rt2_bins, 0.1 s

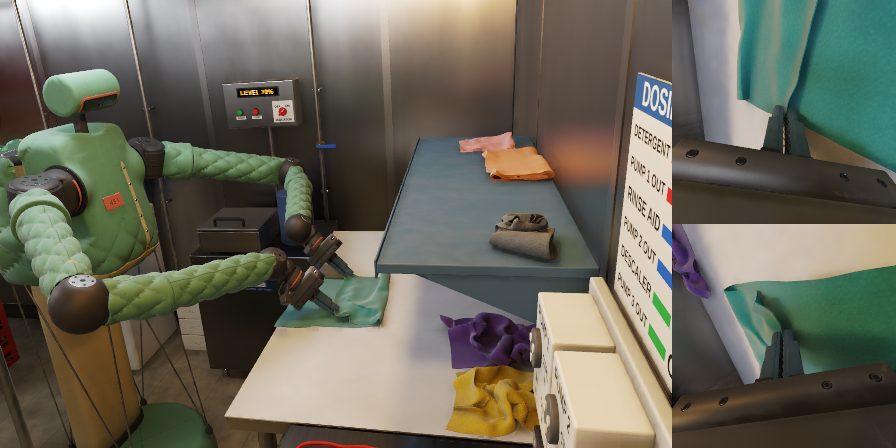R 857 -100 921, 72 16 -67, -65 -15 -74, 2. L 834 121 921, 74 -4 -67, -67 4 -74, 4. Base. Camera 1308 -1341 1646, -30 89 -34, 95 30 -8

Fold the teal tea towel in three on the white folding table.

0 129 128 129 130 128 128 211 129 127 129 129 128 128 210 128 128 128
